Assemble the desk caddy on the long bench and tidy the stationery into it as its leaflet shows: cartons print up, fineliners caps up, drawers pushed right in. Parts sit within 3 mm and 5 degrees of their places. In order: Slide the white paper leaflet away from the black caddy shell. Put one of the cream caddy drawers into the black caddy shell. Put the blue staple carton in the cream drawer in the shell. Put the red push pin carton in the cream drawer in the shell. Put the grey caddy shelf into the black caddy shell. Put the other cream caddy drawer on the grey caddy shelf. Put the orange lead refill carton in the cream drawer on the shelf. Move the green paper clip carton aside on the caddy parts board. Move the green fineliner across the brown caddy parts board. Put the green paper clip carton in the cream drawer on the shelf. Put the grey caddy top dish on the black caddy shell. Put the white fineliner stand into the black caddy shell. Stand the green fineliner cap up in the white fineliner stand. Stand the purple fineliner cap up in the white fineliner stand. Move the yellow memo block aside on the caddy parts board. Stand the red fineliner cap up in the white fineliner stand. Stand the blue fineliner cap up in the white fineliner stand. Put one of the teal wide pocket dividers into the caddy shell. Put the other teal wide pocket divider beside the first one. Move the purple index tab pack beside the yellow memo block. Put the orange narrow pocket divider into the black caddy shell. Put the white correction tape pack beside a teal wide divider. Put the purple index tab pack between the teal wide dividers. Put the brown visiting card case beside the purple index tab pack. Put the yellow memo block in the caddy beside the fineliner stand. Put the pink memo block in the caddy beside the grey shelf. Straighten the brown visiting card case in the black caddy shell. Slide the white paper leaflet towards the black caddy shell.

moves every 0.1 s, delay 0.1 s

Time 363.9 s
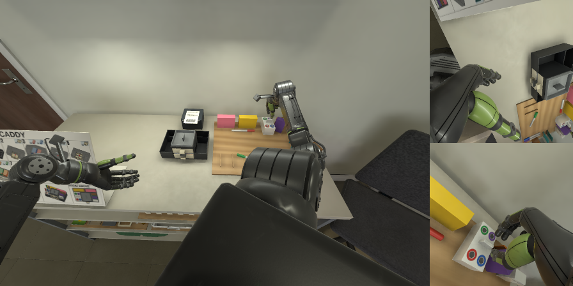C547 R578625418521598499503500600024t515527624i523566625m507567625r490541566l479539559e573598321 L430610325585524547530405496096t515512623i521394624m504394625r487393622l472396602e404583224 E442547

hold
hold
R500502500
R500507502
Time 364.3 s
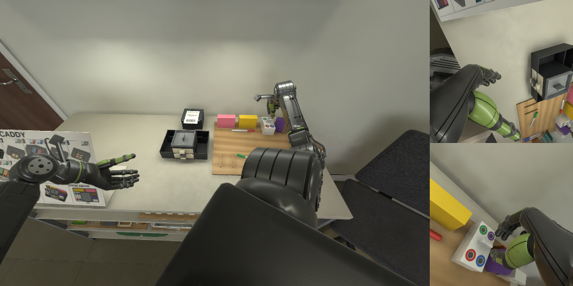C547 R578625418521598499504500600024t515527624i523566625m507567625r490541566l479539559e573598322 L430610325585524547530405496096t515512623i521394624m504394625r487393622l472396602e405583224 E442547

R500514502
R500519500
R501519499
R502515499
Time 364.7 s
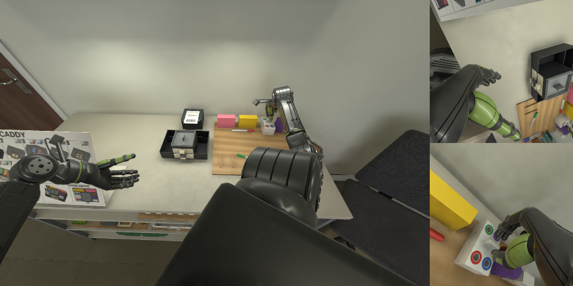C547 R578632419521598499504500600024t515527624i523566625m507567625r490541566l479539559e572599322 L430610325585524547530405496096t515512623i521394624m504394625r487393622l472396602e405583224 E442547

R501508499
hold
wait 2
Rt500505500i500496500m500495500
hold
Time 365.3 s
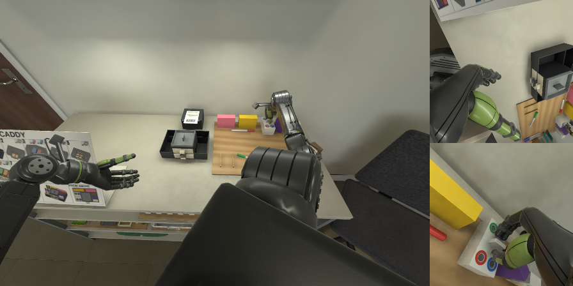C547 R578636420521598499504500600024t515527624i523566625m507567625r490541566l479539559e571601321 L430610325585524547530405496096t515512623i521394624m504394625r487393622l472396602e405583224 E442547

Rt500505500i500496500m500495500
Rt500505500i500496500m500495500
Ri500496500m500495500
Rt500504500i500496500m500495500
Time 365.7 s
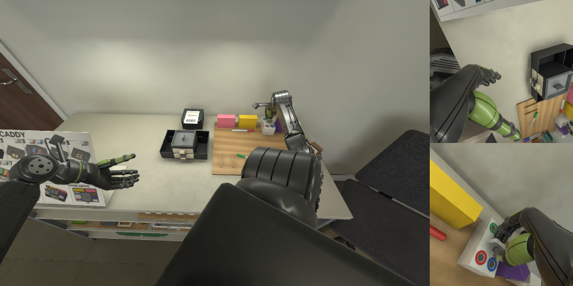C547 R578636420521598499504500600013t515533624i523561625m507560625r490541566l479539559e571601321 L430610325585524547530405496096t515512623i521394624m504394625r487393622l472396602e405583224 E442547

Rt500505500i500496500m500495500
Rt500503500i500496500m500495500
Rt500500499i500496500m500500499
Rt500503499i500499500m500498499
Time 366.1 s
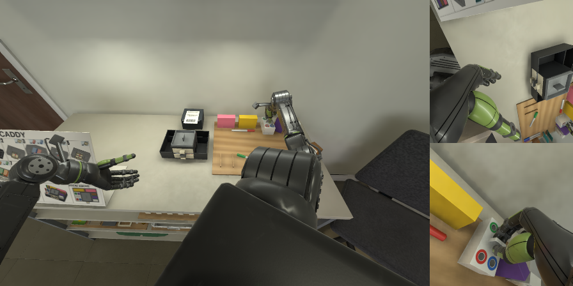C547 R578636420521598499504500600006t515536625i524556625m507556626r490541566l479539559e571601321 L430610325585524547530405496096t515512623i521394624m504394625r487393622l472396602e405583224 E442547

Rt501514495i499496498m499494497r500500499l500500499
Rt502525491i498492496m499489495r500500497l501500497
Rt503530487i497487495m499486493
Ri497487494r500500497l501501497
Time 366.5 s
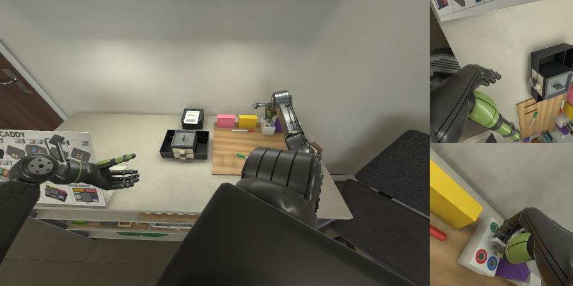C547 R578636420521598499504500600003t515537624i523556625m506555625r490541565l479539558e571601321 L430610325585524547530405496096t515512623i521394624m504394625r487393622l472396602e405583224 E442547

Rr500500497l501501497
hold
Rm496486493r500500497l500500498
hold
R500493498i498488495r500501497l500500498
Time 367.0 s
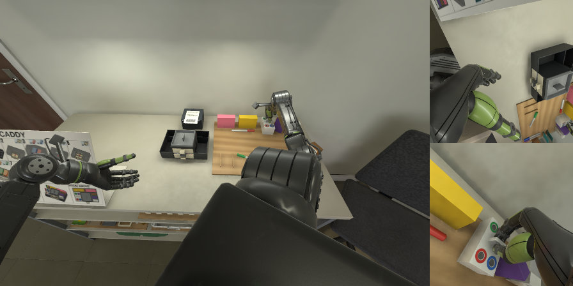C547 R578636420521598499504500600002t516538624i523555625m509555625r490541560l479540554e571601321 L430610325585524547530405496096t515512623i521394624m504394625r487393622l472396602e404583224 E442547

R500483497
R500475497
R501471498m496485492r499501498l500501499
R501476498
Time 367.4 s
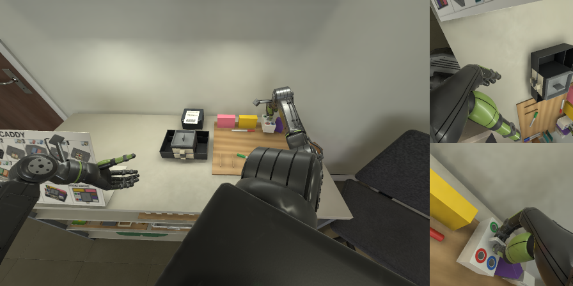C547 R578630419521598499504500600002t516538624i523555625m509555625r490541558l479540552e572599321 L430610325585524547530405496096t515512623i521394624m504394625r487393622l472396602e404583224 E442547

hold
hold
R500498499r500501499l500501499
hold
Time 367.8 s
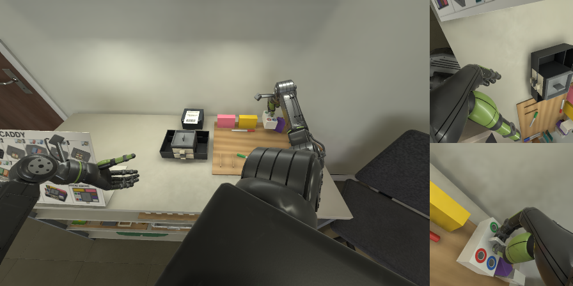C547 R578624419521598499504500600002t516538624i523555625m509555625r490542556l478541551e573597322 L430610325585524547530405496096t515512623i521394624m504394625r487393622l472396602e404583224 E442547

R498489498
R494472498501500501500
R487458496501500503500
R479450491501500504500
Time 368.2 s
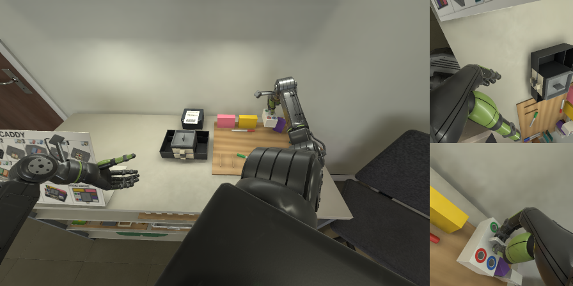C547 R577619419521598500504500600002t516538624i523555625m509555625r490543556l478542551e573596323 L430610325585524547530405496096t515512623i521394624m504394625r487393622l472396602e404583224 E442547

R469453486501500507500e500490508
R459464482501500510500
R450478480500500511500
R445491480499499512500
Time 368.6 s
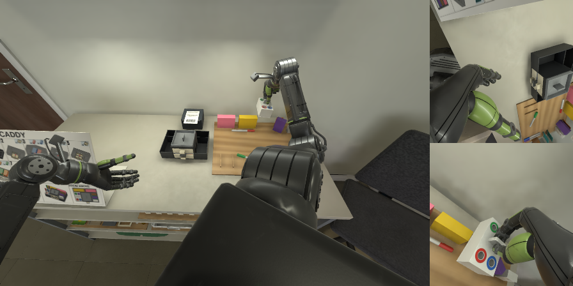C547 R563601414511599502504498600002t516538624i523555625m509555625r490543556l478542551e573593326 L430610325585524547530405495096t515512623i521394624m504394625r487393622l472396602e404583224 E442547

R442498482499499511500
R442500483499500509500
R444500483498500506500
R445499482497499504500m496484491e490496511
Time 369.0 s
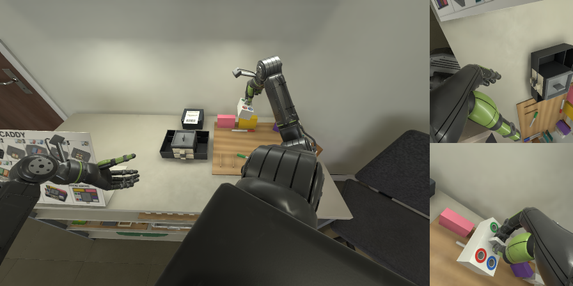C547 R538599407496600502503499600002t516538624i523555625m509555625r490543556l478542551e567597328 L430611325585524547530405496096t515512623i521394624m504394625r487393622l472396602e405583224 E442547

R444498482496499502500
R440497482495499500500i499488495m497485492
R438496482495499500500m501488494
R438495481496499499500e481474527
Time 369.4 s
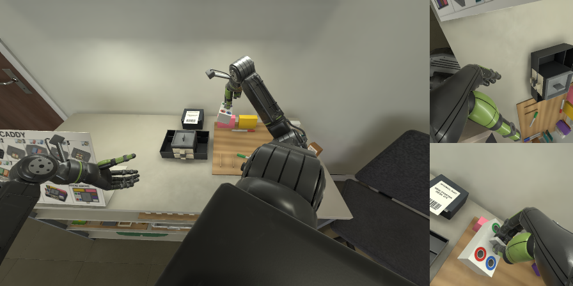C547 R513599400493600496502504600002t516538624i523556625m505554625r490543556l478542551e562593335 L430610325585524547530405496096t515512623i521394624m504394625r487393622l472396602e405583224 E442547

R442496481497499498500i497489495m498486492e479472526
R449498483498499498500e471481521
R451499485498500497500e462490518
R449500486500500494500
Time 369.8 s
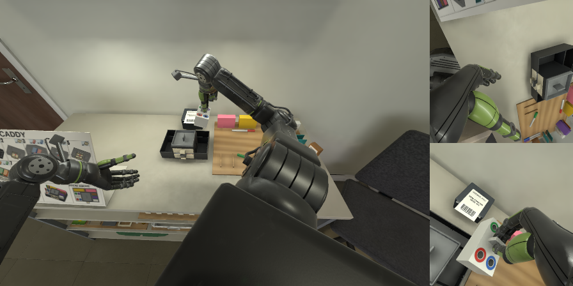C547 R488598392497600491502509600002t516538624i524555625m507554625r490543556l478542551e552583346 L430610325585524547530405496096t515512623i521394624m504394625r487393622l472396602e405583224 E442547

R448499485502499492500
R450498485503499492500e446495508
R454498485503499492500e457478510
R458500486503499491500e461473508
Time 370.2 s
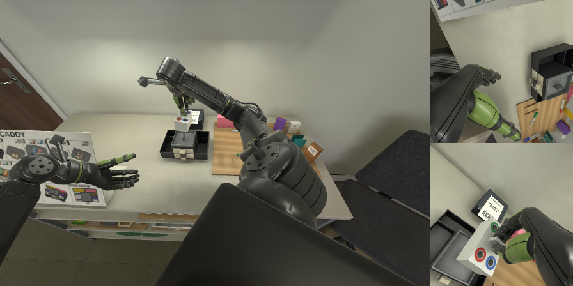C547 R466599386509599492502508600002t516538624i524556625m507554625r490543556l478542551e529582351 L431611325585524547530405496096t515512623i521394624m504394625r487393622l472396602e405583224 E442547

R457510486504500491500e456483501
R455523486504500491500e451499492
R467534489503500493500e464511489
R483538493502500496500e482515490
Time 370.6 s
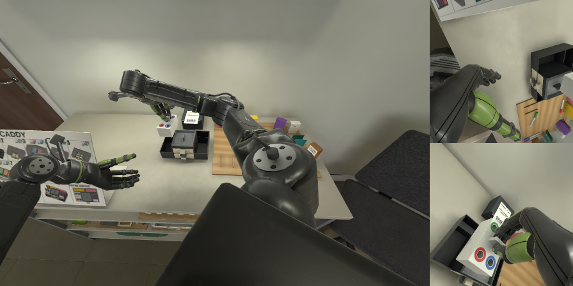C547 R447604381523597497503502600002t516538624i524556625m507554625r490543556l478542551e509575352 L431611325585524547530405496096t515512623i521394624m504394625r487393622l472396602e405583224 E442547

R494534496501500498500e493514493
R498527498501499499500
R499515499
R500504498
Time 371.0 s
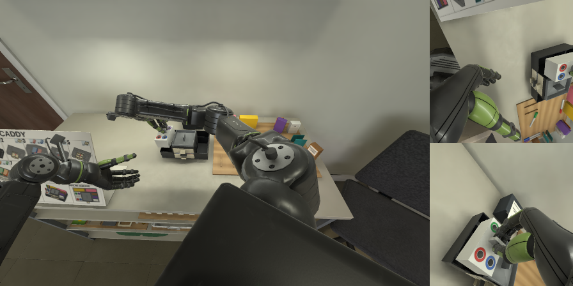C547 R442619380528596499502500600002t516538624i524556625m507554625r490543556l478542551e504581348 L431610325585524547530405496096t515512623i521394624m504394625r487393622l472396602e405583224 E442547

hold
hold
R502500497500497499500
R504502496499495499500
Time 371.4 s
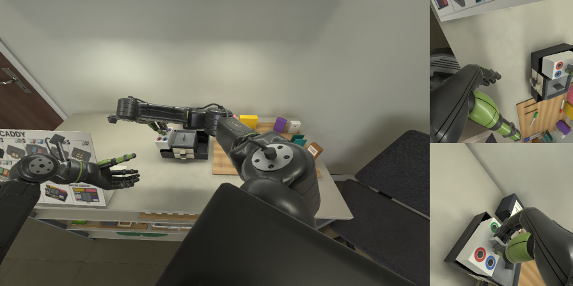C547 R442621380528596500502500600002t516538624i524556625m507554625r490543556l478542551e505581348 L431610325585524547530405495096t515512623i521394624m504394625r487393622l472396602e405583224 E442547

R505502496
R504501498500499500500
R502501498t501528487
R501501498
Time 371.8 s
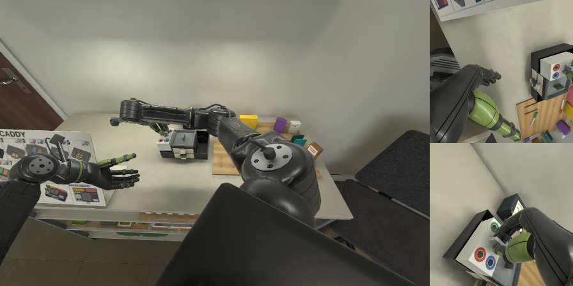C547 R443622379529596500497501600002t516538624i524556625m507554625r490543556l478542551e507582349 L431610325585524547530405496096t515512623i521394624m504394625r487393622l472396602e405583224 E442547

R501503498
R501504499
R502502500500500502500
R503500500500500504500
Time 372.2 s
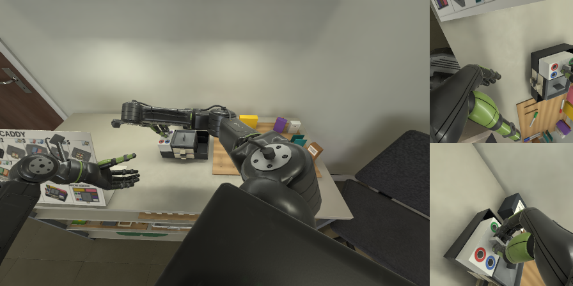C547 R444624379529596500497501600002t516538624i524556625m507554625r490543556l478542551e507583348 L431610325585524547530405496096t515512623i521394624m504394625r487393622l472396602e405583224 E442547

R504499501500500504500
R503500502501500503500
R501499502501500502500
R500499500
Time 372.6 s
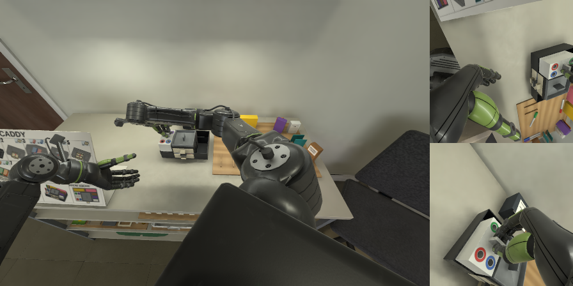C547 R444625380524597501497500600002t516538624i524556625m507554625r490543556l478542551e511583349 L431610325585524547530405496096t515512623i521394624m504394625r487393622l472396602e405583224 E442547

R500501500
R501503499
R501504498
R501503498
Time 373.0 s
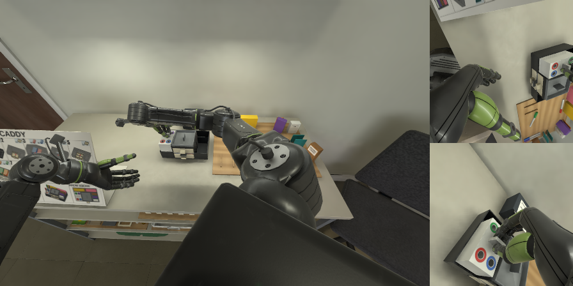C547 R444626381523597501497500600002t516538624i524556625m507554625r490543556l478542551e511584349 L431610325585524547530405496096t515512623i521394624m504394625r487393622l472396602e405583224 E442547

hold
hold
R500498498
hold
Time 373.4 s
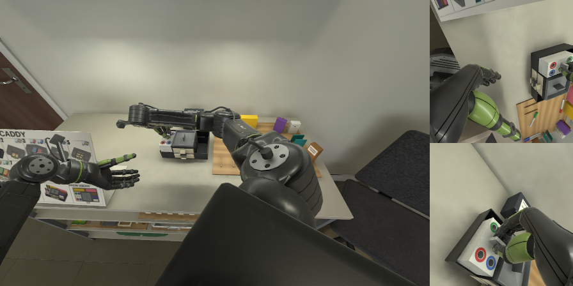C547 R444627380523597501497500600002t516538624i524556625m507554625r490543556l478542551e511584349 L431610325585524547530405496096t515512623i521394624m504394625r487393622l472396602e405583224 E442547

R500499498
R500504498t500527488
R499509498501500500500
R500511497502500499500
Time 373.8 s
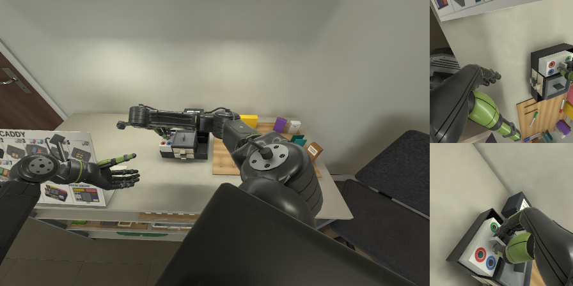C547 R444629380523597501497500600002t516538624i524556625m507554625r490543556l478542551e511585348 L431610325585524547530405496096t515512623i521394624m504394625r487393622l472396602e405583224 E442547

R501512497502500499500
R500513497
R499511498501500500500
R499506498
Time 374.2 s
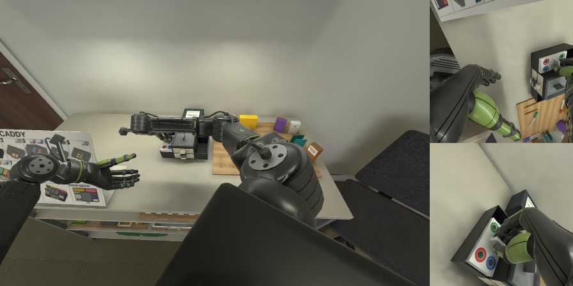C547 R444635380524597503497498600002t516538624i524556625m507554625r490543556l478542551e511587347 L431610325585524547530405496096t515512623i521394624m504394625r487393622l472396602e405583224 E442547

hold
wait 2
Rt500514495i499494498m499493496
Rt501500500i500500501m500499500
Rt500498500i500502500m500502500
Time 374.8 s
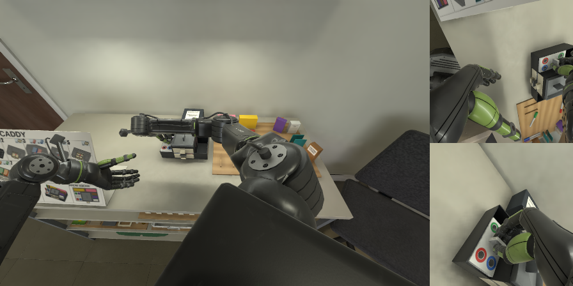C547 R444636380524597504498497600003t515537624i524556625m507555625r490543556l478542551e510588347 L431610326585524547530405495096t515512623i521394624m504394625r487393622l472396602e405583225 E442547

Rt500496500i500504500m500504500
Rt500494499i500507499m500508499r500499502l500499501
Ri500509500r500497503l501498505
Rt500497500i500509501r500498506l500499504
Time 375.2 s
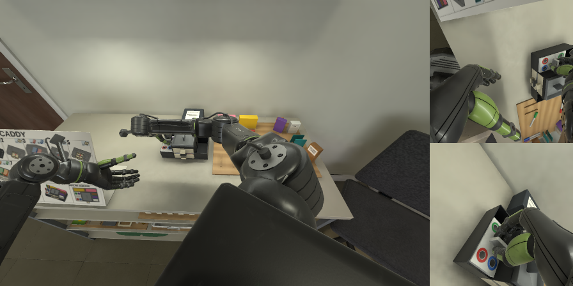C547 R444636380524597503497497600013t515532624i523560624m507561625r490542557l478541551e510588347 L431610326585524547530405496096t515512623i521394624m504394625r487393622l472396602e405583224 E442547

Ri500507501r500499504l501498504
R501494499i500505501m499500501l501499504
R500485499r500501504l501499504
R500476498i501497500e499489505
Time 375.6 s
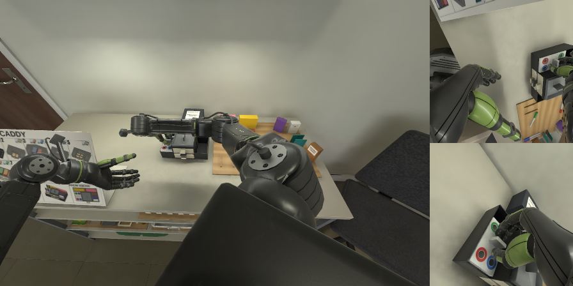C547 R444635379524597503497497600021t515530624i523568625m506564625r490540562l479539557e510588347 L431610325585524547530405496096t515512623i521394624m504394625r487393622l472396602e405583224 E442547

R500471497i500495500m500499500r500500502
R500476497i500495500r500500502l500500501
R500488498
Rr500500501
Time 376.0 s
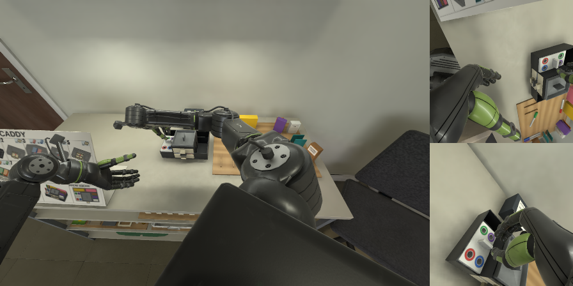C547 R444625379524597504497497600018t515530624i524563625m506563626r490541566l479539559e510584349 L431610325585524547530405495096t515512623i521394624m504394625r487393622l472396602e405583224 E442547

hold
hold
Rt500499500i500502500m500500499
Rt499490502i499512503m499492493
Rt500475502i498528502m499481476
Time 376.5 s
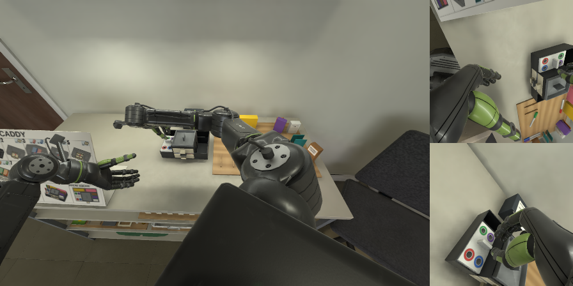C547 R444625379524597503497497600018t515530624i524563625m506562625r490541566l479539560e510584349 L431610325585524547530405496096t515512623i521394624m504394625r487393622l472396602e405583224 E442547

Rt500465500i495534499m500481460
Rt500468497i495529496m501492462
Rt500480496i494517496m501498477
hold
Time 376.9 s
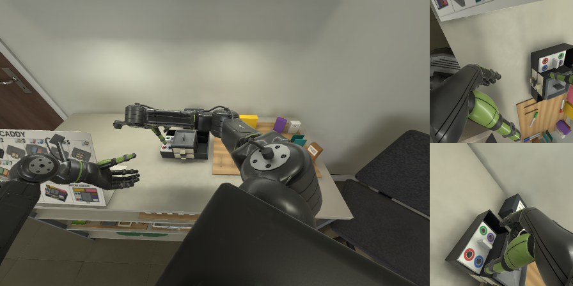C547 R444625379524597503497497600059t515497625i519599626m506542586r490541566l479539560e510584349 L431610325585524547530405496096t515512623i521394624m504394625r487393622l472396602e405583224 E442547

Rm500500495
Rm500501496
hold
hold
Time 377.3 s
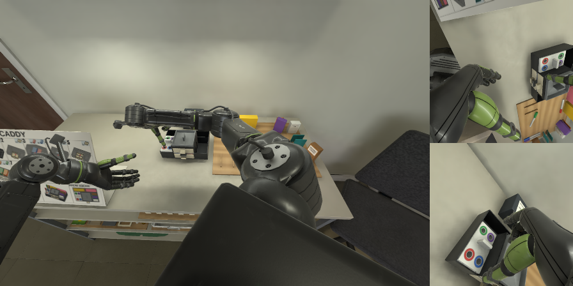C547 R444625379524597503497497600071t515488623i515605624m506543574r490541566l479539560e510584349 L431610325585524547530405496096t515512623i521394624m504394625r487393622l472396602e405583224 E442547

hold
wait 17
R503489500495498503500t500515501i499488501
R505479501489495507500t500517499
R508472500485493510500t500516496i500488500
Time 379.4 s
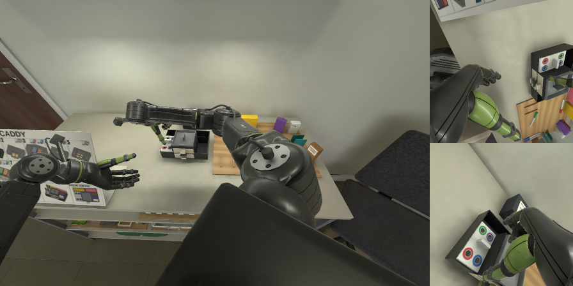C547 R444622379521598499495502600060t515496624i515598625m506543574r490541566l479539560e511583349 L431610325585524547530405496096t515512623i521394624m504394625r487393622l472396602e406583224 E442547

R510469498481491513500t500512489i500488489
R513475498481488516500t501511485i501487484
R516484498482485518500t501511487i501489484
R519494497484484520500t501513493i501490492
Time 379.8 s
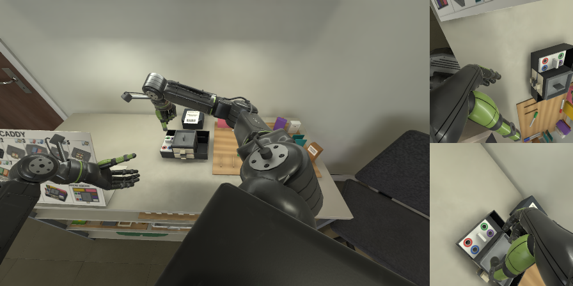C547 R448612378503597474476526594033t516514611i515580612m506543574r490541566l479539560e524578352 L431610325585524547530405495096t515512623i521394624m504394625r487393622l472396602e405583224 E442547

R520500497486484522500i501490497
R520503498487484522500t501504499i501495499
R519504498487484522500i501495500
R518505498487484522500i500496501
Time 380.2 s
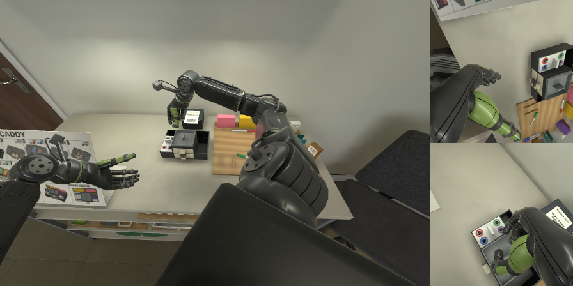C547 R455611377483586453445531577018t517524606i517570607m506543574r490541566l479539560e545575351 L431610325585524547530405496096t515512623i521394624m504394625r487393622l472396602e405583224 E442547

R519505498487484522500i500497500
R519505498487484522500t500503500i500498500
R519505498487483522500t500501500
R525506496491481521500t500504499i501495498m500500499r500500499l500500499
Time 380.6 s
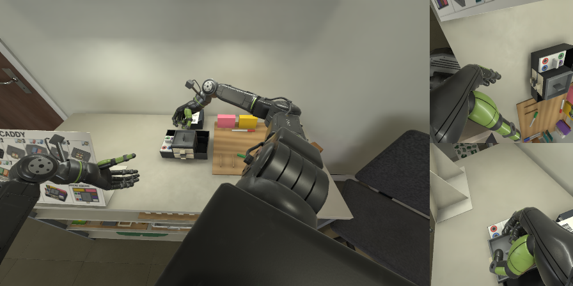C547 R463613376471567432419521555016t517524606i517567608m506543574r490541566l479539560e555576347 L430610325585524547530405496096t515512623i521394624m504394625r487393622l472396602e405583224 E442547

R533507495496479519500t500502500i500499500m500501500r500499500l501500500
R542508493504476515500t500504499i500496498m500500499r500500499l500500499
R547507490510474511500t500501501i499502501m500500501r500500501l500500501e501499500
R546506489513474505500
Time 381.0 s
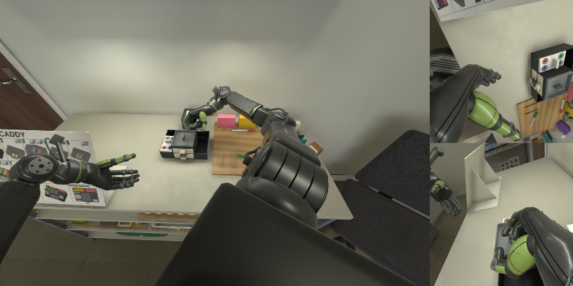C547 R479617374479559422403498524011t517528606i518564607m506544573r490540565l479539559e554584344 L430610325585524547530405496096t515512623i521394624m504394625r487393622l472396602e405583224 E442547

R543505490516474501500
R540506490517473499500i500501500
R538507490517473499500
R537506491516474502500
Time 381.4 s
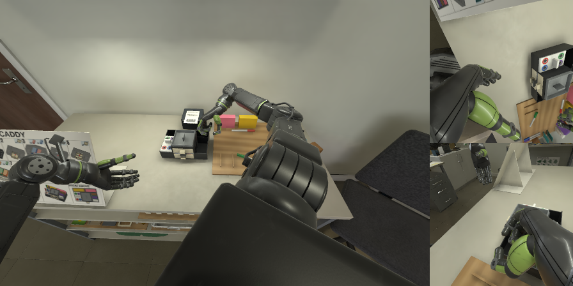C547 R498620370506576435401494485012t517528607i517566608m506543574r490541566l478539560e557579345 L430610325585524547530405496096t515512623i521394624m504394625r487393622l472396602e405583224 E442547

R537505492515474505500
R535505494514475508500e515481498
R533505495514475509500e516481496
R531503495513475510500
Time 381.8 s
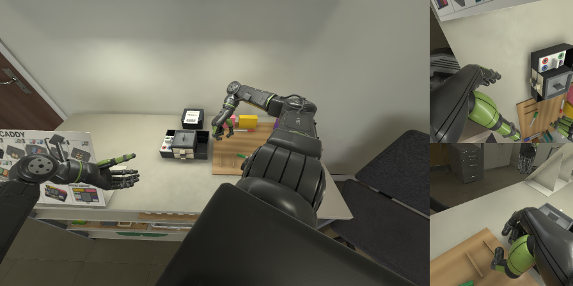C547 R514624369518590460415493447012t517528607i517566608m506543574r490541566l478539560e564572344 L430610325585524547530405495096t515512623i521394624m504394625r487393622l472396602e405583224 E442547

R529504495512476510500
R527511495513477510500
R525519496513479510500
R520526497510482510500
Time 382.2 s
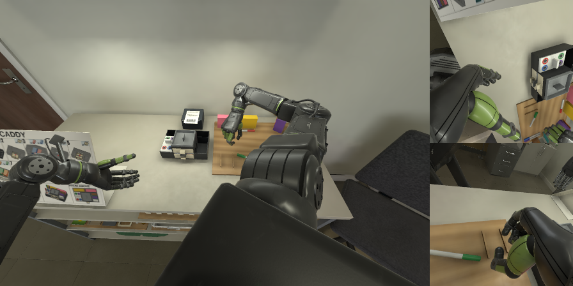C547 R526629369513598485440496420012t517528607i517566608m506543574r490541566l478539560e572573339 L430610325585524547530405496096t515512623i521394624m504394625r487393622l472396602e405583224 E442547

R515530498508485509500
R510529498507489508500
R506523498506493506500
R503513498503496503500e501502498
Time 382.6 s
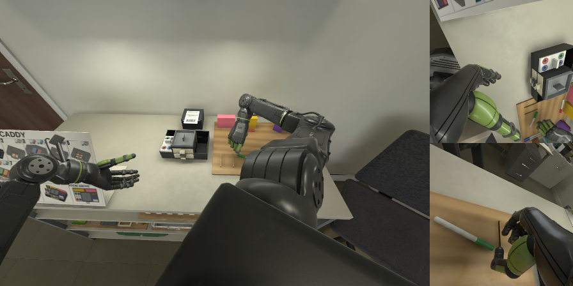C547 R532642369502600498458499409012t517528607i517566608m506543574r490541566l478539560e575580333 L430610325585524547530405496096t515512623i521394624m504394625r487393622l472396602e405583224 E442547

hold
hold
R500510498
R500521497
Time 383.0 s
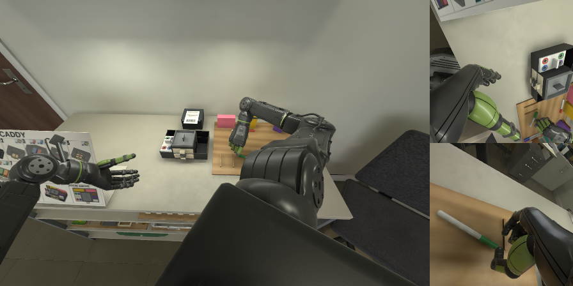C547 R532646369500600500460500408012t517528607i517566608m506543574r490541566l478539560e575581332 L430610325585524547530405495096t515512623i521394624m504394625r487393622l472396602e405583224 E442547

R499521497
R499515499
R500508499
hold
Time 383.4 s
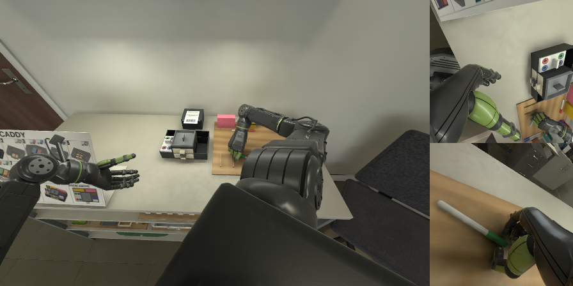C547 R532654369500600500460500408012t517528607i517566607m506543574r490541566l478539560e573584332 L430610325585524547530405496096t515512623i521394624m504394625r487393622l472396602e405583224 E442547

hold
Rt500505500i500495501
hold
hold
R500499499i501495500
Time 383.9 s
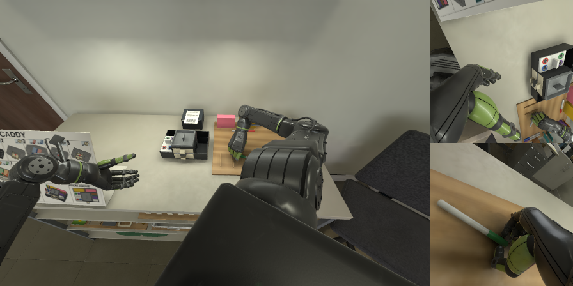C547 R531654369500600500460500408007t517531607i518563608m506543574r490541566l478539560e573584333 L430610325585524547530405496096t515512623i521394624m504394625r487393622l472396602e405583224 E442547

Ri501495500
Rt500502500i500495500
Ri500499500
Rt500501499i500498499m500500499r500500499l501500499
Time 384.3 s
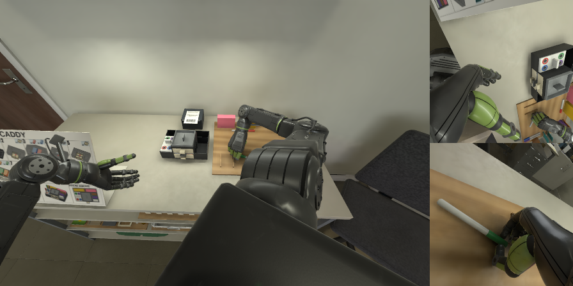C547 R531654369500600500460500408003t517533607i518558608m506543574r490541566l478539560e573584333 L430610325585524547530405496096t515512623i521394624m504394625r487393622l472396602e405583224 E442547

R501493499t501502498i501497498m500500497r500500497l501501498
R501487498l501500497
R501482498t501504498i501495498m500500497r500500497
R502480498i501494497m500500497r500500497l500500497
